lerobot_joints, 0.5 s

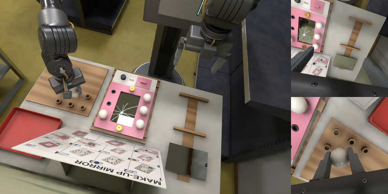R joints 112 36 -124 81 -72 21 90, 592 -373 109, 0 0 -100, 67 -74 0, 35. L joints 150 -7 -144 84 -29 65 -172, 525 49 354, 0 0 -100, 0 100 0, 110. Torso joints 655. Base. Camera 899 -81 767, -48 0 -88, -18 98 10
{"right_j1.pos": 112.2, "right_j2.pos": 36.1, "right_j3.pos": -124.4, "right_j4.pos": 80.7, "right_j5.pos": -72.1, "right_j6.pos": 21.0, "right_j7.pos": 90.4, "right_grip.pos": 32, "left_j1.pos": 150.4, "left_j2.pos": -6.7, "left_j3.pos": -144.0, "left_j4.pos": 84.2, "left_j5.pos": -29.3, "left_j6.pos": 64.9, "left_j7.pos": -172.2, "left_grip.pos": 100, "t1.pos": 654.6, "forward.pos": 0.0, "left.pos": 0.0, "turn_left.pos": 0.0}

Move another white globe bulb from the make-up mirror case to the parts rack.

{"right_j1.pos": 110.5, "right_j2.pos": 38.8, "right_j3.pos": -129.2, "right_j4.pos": 67.5, "right_j5.pos": -71.7, "right_j6.pos": 24.4, "right_j7.pos": 75.1, "right_grip.pos": 26, "left_j1.pos": 150.4, "left_j2.pos": -6.8, "left_j3.pos": -144.1, "left_j4.pos": 84.1, "left_j5.pos": -29.3, "left_j6.pos": 65.0, "left_j7.pos": -172.2, "left_grip.pos": 100, "t1.pos": 654.7, "forward.pos": 0.0, "left.pos": 0.0, "turn_left.pos": 0.0}
